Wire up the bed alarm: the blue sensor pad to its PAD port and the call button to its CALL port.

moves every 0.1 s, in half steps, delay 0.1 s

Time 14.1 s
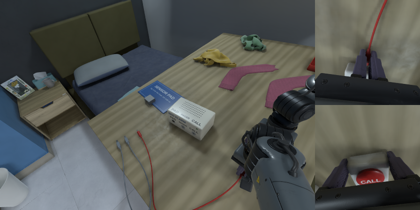C544 R572636315486598486565498424085e649542361 L548637298501600501437500577011e515541224

L514500511
L516502513
L517502516
R500500500 L500500500500500498500
hold
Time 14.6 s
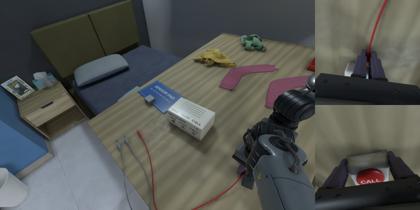C544 R573636315486598486565498424085e650541362 L548637298500600500437500577011e516542225

L498502498
hold
hold
hold
L496500497502502498500
L494500497
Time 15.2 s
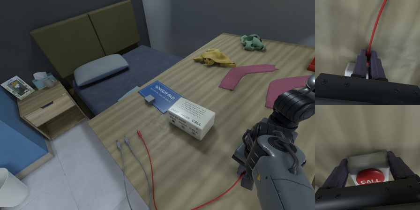C544 R572636315486598486565498424085e649541362 L548637298501600501437500577011e516542225

hold
hold
L500498500
hold
hold
L500500498498498500500
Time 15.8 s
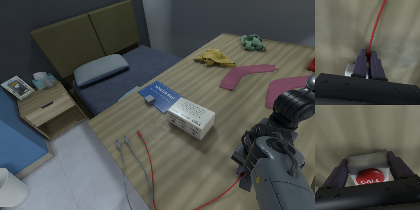C544 R572636315486598486565498424085e649542362 L548637298502600501437500578011e515541224

hold
L504498501
L507498505
L509500508
L509502508
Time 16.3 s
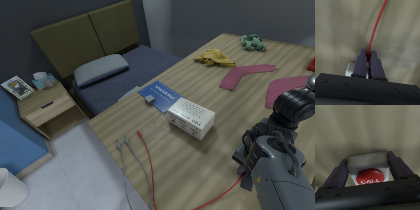C544 R572636315486598486565498424085e649542362 L548637298502600501437501577011e516541224

L511500508
L511500506
L511500508
L511498508
L512498511
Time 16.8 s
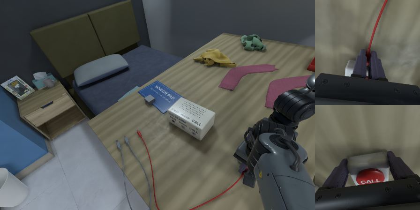C544 R573636315486598486565498424085e650541362 L550637299501600500436501577011e517542226

L516500513
L516500513
L516500513
L516500513
R502500500500500500500 L502500500500500500500
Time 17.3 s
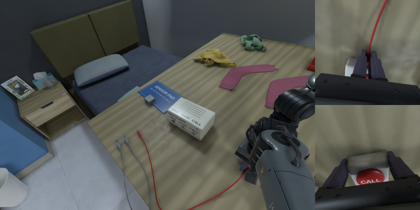C544 R573636316486598486565498424085e650541362 L551637301500600499437501577011e517543228

R500500500 L500500500502500498500
hold
hold
hold
hold
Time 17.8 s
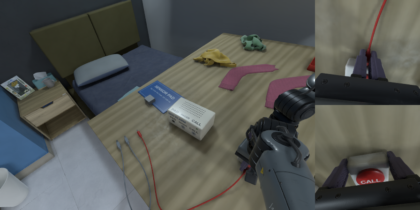C544 R573636316486598486565498424085e650541362 L551637301501600500437500577011e517543227

L498500498500498498500
L494500497
hold
hold
hold
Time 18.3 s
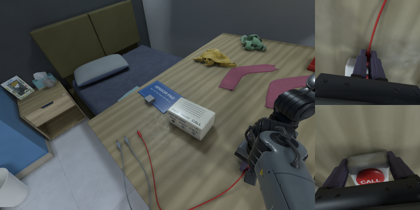C544 R573636316486598486565499424085e650541362 L551637300502600500436501577011e518543226

hold
R502500500500500500514 L498500498500500500521
hold
hold
hold
hold
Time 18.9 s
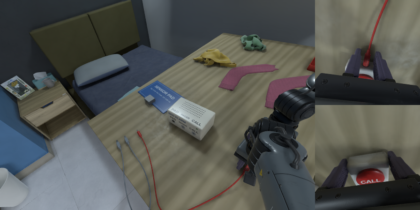C544 R573636316486598486565498424093e650541362 L551637300502600501436501577032e518543226

hold
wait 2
R504488503 L488476498500498500500
R507472505 L471452501500492500500
R502460511 L443444520500478500500
R494452519500500498460 L417446539500466500500
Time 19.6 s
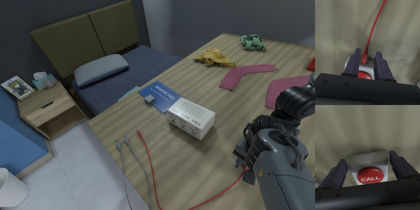C544 R574633316486598486565499424094e652540363 L548632300502600501434501575032e518541223

R477452532500502498460 L403448548500462502500
R462454539500504500460 L399450550500460502500
R453462544 L394452551500458502500
R449468545502504500460 L397456549500458500500
R445472544502504500460 L397456549500458500500
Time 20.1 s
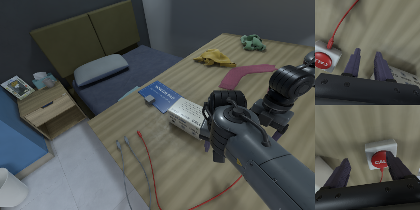C544 R567621325486598486563498423073e653539366 L522618311501600501412501547032e543545226

R443474542500504500474 L396460551500456502500
R443480542 L394478555500456502500
R441486544500504500500 L393502557500456502500
R438494545 L395524557500456502500
R438500545500504500500 L396536555500456502500
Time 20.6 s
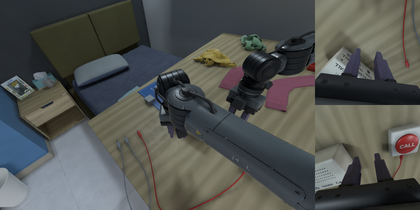C544 R551615337486598487560498420032e647543357 L495611324501600501400501508032e546551251

R440504545500504498500 L396540553502458502500
R443506544500504498500 L398540554502458502500
R448506539502504500500 L398542554500458502500
R457504532 L400540552500460502500
R468502526500502500500 L421530540502468502500
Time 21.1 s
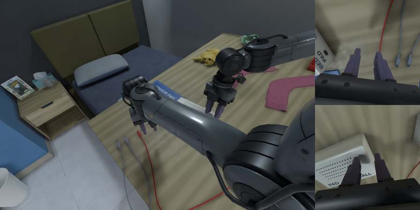C544 R535616349486598488558498418032e633548349 L467622338500600501406500467032e525551271

R479500516 L444520526502478502500
R491500504 L473510511
R498500502 L493502505
L500500500500500500500
L500500500
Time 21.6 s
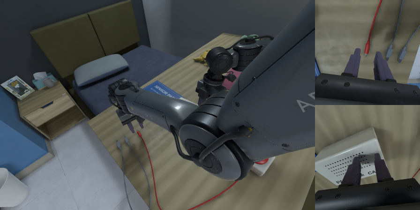C544 R530616353486598488557498418032e627549348 L455627344499600501413500451032e514546282

hold
hold
hold
L500528498500498500500
L502552498
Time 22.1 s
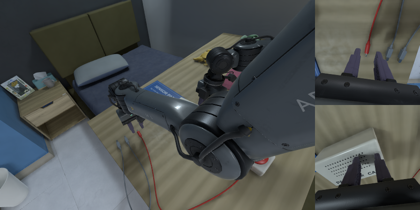C544 R530616353486598488557498418032e627549348 L455628344499600501413500451032e514546282

L502558498
L502550500
L500528500
L500508500
hold
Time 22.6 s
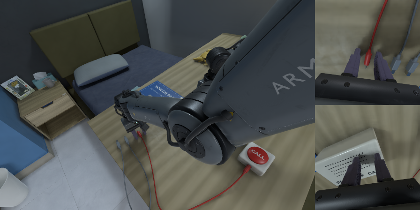C544 R530616353486598488557498418032e627549348 L455639344499600501413500450032e511544286

L500500498502500500468
hold
hold
hold
hold
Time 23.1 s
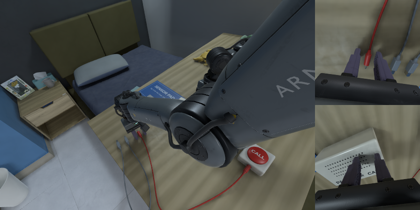C544 R530616353486598488557498418032e627549348 L455640343499600502413500450032e511544285

hold
hold
hold
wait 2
L504476499500502500500
L513454494500510500500
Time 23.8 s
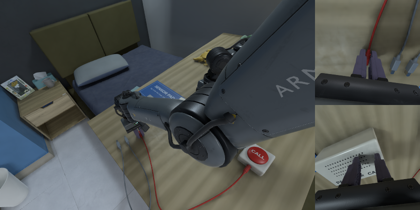C544 R530616353486598488557498418032e627549348 L455639343499600502413500451011e511544285

L541462479498532500500
L568480466498552500500
L583492463498562500500
L584496463498566498500
L584498465500566498500
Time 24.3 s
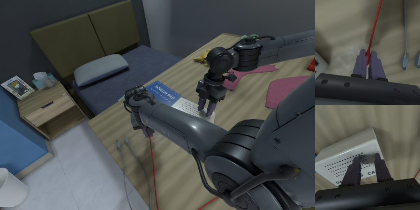C544 R530616353486598488557498418032e627549348 L469631337499600502401500489011e521550271

L584500463500566498500
L585502461498564500500
L584500463498564500500
L581500469498562498500
L576502474500556498500
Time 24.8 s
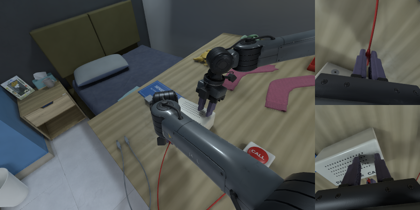C544 R530616353486598488557498418032e627549348 L492631329500600501413500549011e530552254

L559508491500538498500
L542514506500520500500
L524512515
L514504513
L510500510
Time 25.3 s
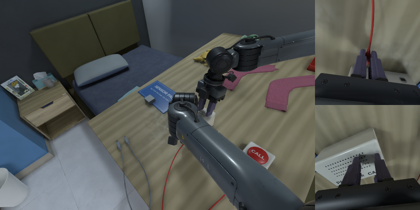C544 R530616353486598488557498418032e627549348 L504633329501600501428500569011e529551247

L509500508
L505500505
hold
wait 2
R500506502
R502510502
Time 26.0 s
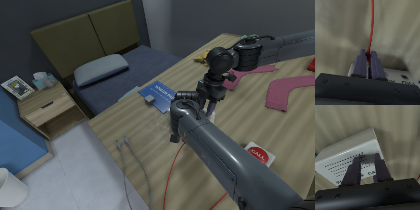C544 R530616353486598488557498418032e627549348 L505633331501600501427500569011e529551249

R500512502
R500510500
R500510500
R500514500
hold
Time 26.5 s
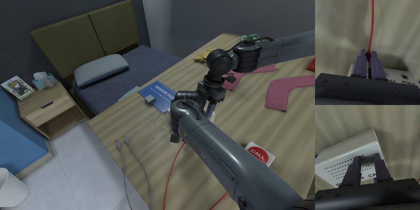C544 R530618353485598488557498418032e627549348 L506633331501600501427500569011e529551249

L498500500
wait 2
L500500500
L504500503500502498500
L505500505
L505502505
L506502503
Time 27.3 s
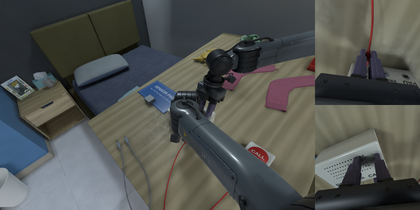C544 R530618353486598488557498418032e627549348 L506633331502600501428501569011e529551249

L505500505502502498500
L505500507
L507500507500500500500
L507500507
L507500507
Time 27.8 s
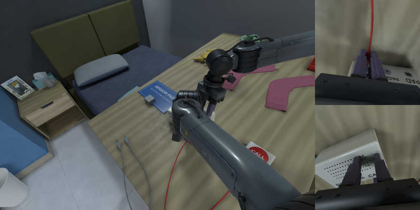C544 R530618353486598488557498418032e627549348 L508634333502600501428501570011e529551250

L509500508
L510500510
L510500510
L510500512
L513498515
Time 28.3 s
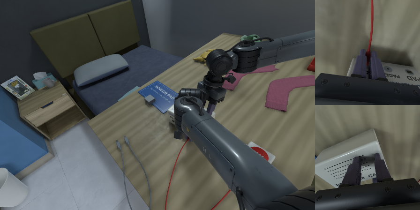C544 R530618353486598488557498418032e627549349 L509634334502600501428501570011e529551251

L515498515
L515498517
L515498515
L519498518
R502500500500500500500 L502500500500500500500
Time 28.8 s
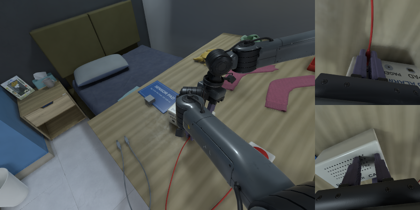C544 R530618354486598489557499418032e627549349 L510634335501600500428501569011e529551252

L500500498502502498500
hold
hold
R500500500
hold
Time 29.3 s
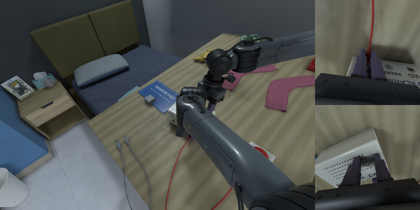C544 R530618354486598489557499418032e627549349 L511634336502600501428501570011e529552252

hold
L498498498500500498500
L496498497
hold
hold
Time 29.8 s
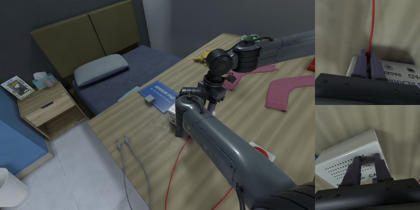C544 R531618354486598489557498418032e627549349 L510634335502600501428501570011e529551252

hold
L500498500502500500520
hold
hold
hold
hold
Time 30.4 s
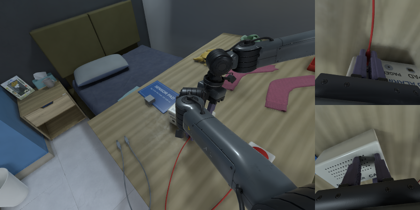C544 R530618354486598489557498418032e627549349 L510634335502600501428500570017e529551252

hold
L500502500
hold
R503484496 L496490497
R509458487 L492470490
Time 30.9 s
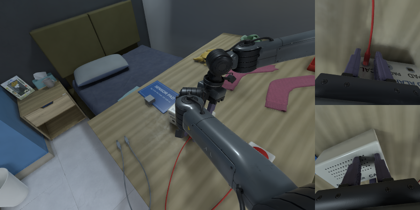C544 R531617354486598489557498418032e627549349 L510633335502600502428500570031e529551252

R517448475 L488462479
R523456464 L487466471
R523474468 L491478474
R511490484
hold
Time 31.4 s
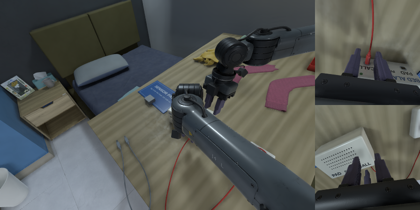C544 R535607347486598489557499418032e633548351 L508625330502600502428500570031e535551247

L498500502
R500500500
B501502499
B506506494
B512512487
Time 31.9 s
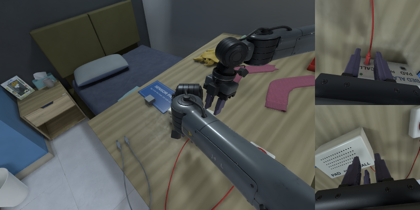C544 R535607346486598489556498417032e633548351 L507625330502600502429501570031e535551247

B519518481
B526524475
B531530469
B536535463
B540538459
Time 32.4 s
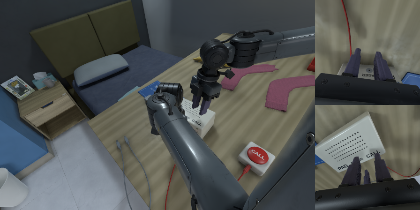C544 R521607348485598490549499413032e621548345 L492625334502600501435500576031e515551249

B544541456
B547544453
B549546451
B550546450
B551546450
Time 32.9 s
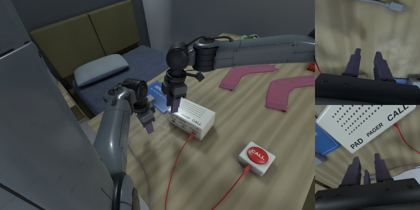C544 R495607355483598493532498405032e594548334 L463625346502600501450500587031e472551258

B550546451
B548545452
B545542455
B541539458
B537535462
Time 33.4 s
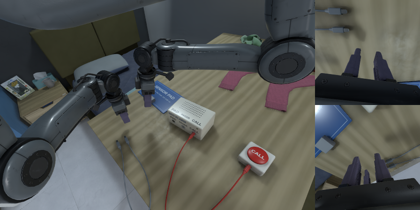C544 R469607367482598496515498401032e562548328 L437625365502600500466500594031e429551276

B533531467
B527526473
B521520479
B515514485
B508508491
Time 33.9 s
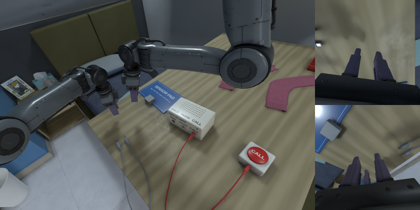C544 R456607377482598498504498400032e542548328 L423625377503600500477500597031e404551292

hold
hold
hold
hold
hold
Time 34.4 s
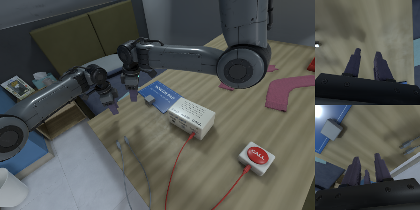C544 R455607377482598498503498400032e540548328 L423625378503600500478501598031e401551294

hold
R491502484498516498500 L497498504500498500500
R483506464497534495500 L492496509498494500500
R474508446496550491500 L488494512498492498500
R469512431494562489500 L487494516498490498500
